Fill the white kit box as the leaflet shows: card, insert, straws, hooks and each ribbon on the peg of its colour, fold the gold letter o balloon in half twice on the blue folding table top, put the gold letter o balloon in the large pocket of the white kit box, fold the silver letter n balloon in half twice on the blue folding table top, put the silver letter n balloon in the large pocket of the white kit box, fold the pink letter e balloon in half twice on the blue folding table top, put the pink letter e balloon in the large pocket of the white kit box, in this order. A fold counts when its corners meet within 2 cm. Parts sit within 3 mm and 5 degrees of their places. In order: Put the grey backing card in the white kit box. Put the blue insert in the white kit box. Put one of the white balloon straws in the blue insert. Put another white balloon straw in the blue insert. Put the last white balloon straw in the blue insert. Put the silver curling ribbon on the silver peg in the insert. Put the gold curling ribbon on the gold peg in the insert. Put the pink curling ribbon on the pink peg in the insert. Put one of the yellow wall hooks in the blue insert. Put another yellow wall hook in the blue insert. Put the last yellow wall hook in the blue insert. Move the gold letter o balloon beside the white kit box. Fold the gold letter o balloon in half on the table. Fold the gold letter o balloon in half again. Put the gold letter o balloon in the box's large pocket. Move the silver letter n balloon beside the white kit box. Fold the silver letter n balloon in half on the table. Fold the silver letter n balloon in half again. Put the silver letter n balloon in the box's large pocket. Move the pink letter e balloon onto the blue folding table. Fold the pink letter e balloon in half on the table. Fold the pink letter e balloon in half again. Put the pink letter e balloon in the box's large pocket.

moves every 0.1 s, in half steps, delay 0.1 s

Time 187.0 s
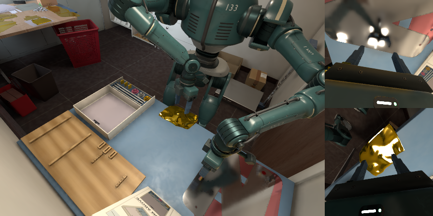C548 R536639373497598479534481408070e477543391 L554642305500600500436500423080e622565329

R502502515475568496500
R502500515475568496500
R501498518475568496500e528534484
R501500518475568496500
R500502516476564498500
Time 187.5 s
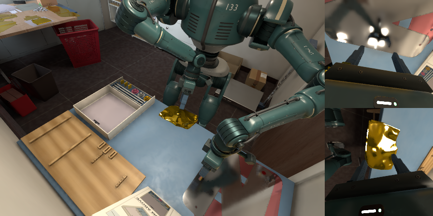C548 R536639377481591463472459413070e483553387 L554642305500600500436500423080e622565329

R499502514478556499500
R500506512486538499500
R500512507493520500500
R499510503497508499500
hold
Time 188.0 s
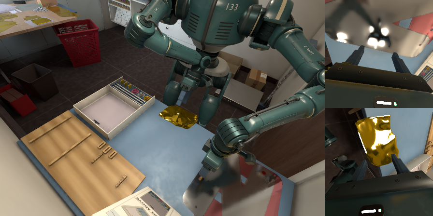C548 R536641380469587460447450432070e488561386 L554643305500600500436500423080e622565329

hold
R502516503494500506500
R503532505487500510500
R502542503484500512500
R497546499483500515500
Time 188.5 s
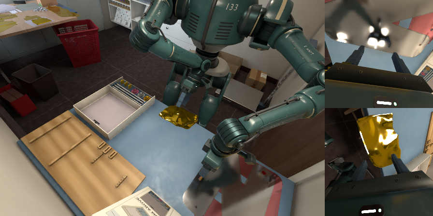C548 R537647380464581454450442436070e494566384 L554643305500600500436500423080e622565329

R493542492485500514500e533544501
R488534484487498510500e505544509
R482520478490500506500
R480506477493500504490
R489490486
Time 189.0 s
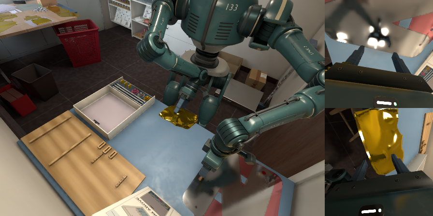C548 R533654376457572445456431443068e497574385 L554642305500600500436500423080e622565329

R498478497500500500479
R502476503
R503478505500500500483
R502478503
R502478499500500500483
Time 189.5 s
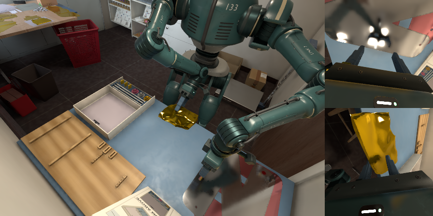C548 R533648376458572445456431443034e496570385 L554643305500600500436500423080e622565329

R499478498
R498480497500500500487
R497482495
R495482496501500502496
R498488497
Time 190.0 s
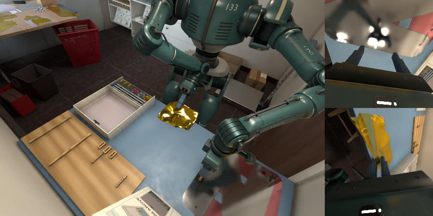C548 R532643375457572445456431443007e494566384 L554643305500600500436500423080e622565329

R499496498
hold
R500500500500500500495
hold
hold
